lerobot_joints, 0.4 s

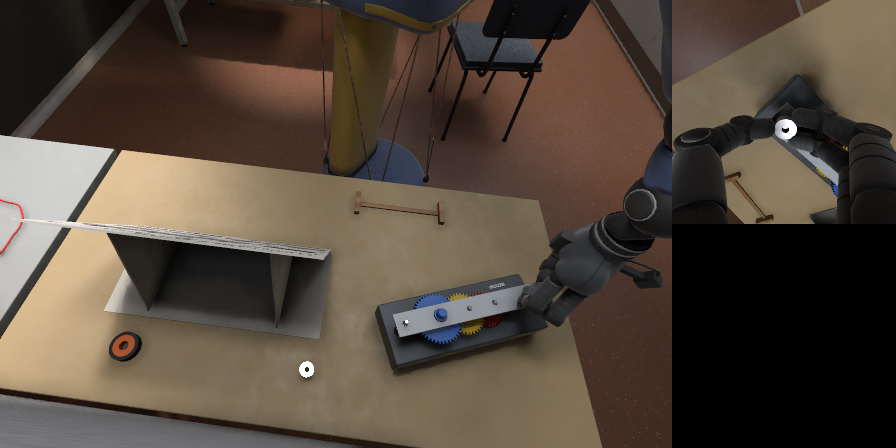R joints -39 135 -7 104 -30 21 -141, 646 -658 924, 0 0 -100, 3 -100 0, 16, tips 0 -21 158, 15 18 160, -15 17 160. Torso joints 721. Base. Camera 465 -1059 1472, -29 45 -85, 80 59 4
{"j1.pos": -38.9, "j2.pos": 135.2, "j3.pos": -7.5, "j4.pos": 104.0, "j5.pos": -29.9, "j6.pos": 21.1, "j7.pos": -141.3, "grip.pos": 10, "thumb_x.pos": 0.0, "thumb_y.pos": -21.1, "thumb_z.pos": 158.3, "index_x.pos": 15.2, "index_y.pos": 17.9, "index_z.pos": 159.8, "middle_x.pos": -15.2, "middle_y.pos": 16.5, "middle_z.pos": 159.8, "t1.pos": 720.6, "forward.pos": 0.0, "left.pos": 0.0, "turn_left.pos": 0.0}

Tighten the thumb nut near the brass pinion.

{"j1.pos": -38.6, "j2.pos": 130.7, "j3.pos": -2.6, "j4.pos": 103.2, "j5.pos": -37.0, "j6.pos": 20.0, "j7.pos": -110.4, "grip.pos": 0, "thumb_x.pos": 0.0, "thumb_y.pos": -17.0, "thumb_z.pos": 156.4, "index_x.pos": 15.2, "index_y.pos": 14.4, "index_z.pos": 158.8, "middle_x.pos": -15.2, "middle_y.pos": 12.5, "middle_z.pos": 157.8, "t1.pos": 720.6, "forward.pos": 0.0, "left.pos": 0.0, "turn_left.pos": 0.0}
